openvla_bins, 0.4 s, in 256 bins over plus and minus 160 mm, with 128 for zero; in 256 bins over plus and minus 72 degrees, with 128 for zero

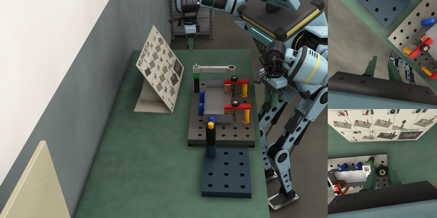R 128 -301 1946, 8 81 59, -3 -59 81, 33. L 412 -31 1571, 7 81 58, -39 -52 76, 31. Base. Camera 1165, -7 -81 -59

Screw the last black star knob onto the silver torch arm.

144 174 100 126 101 108 50 128 128 128 128 128 128 73 128 128 128
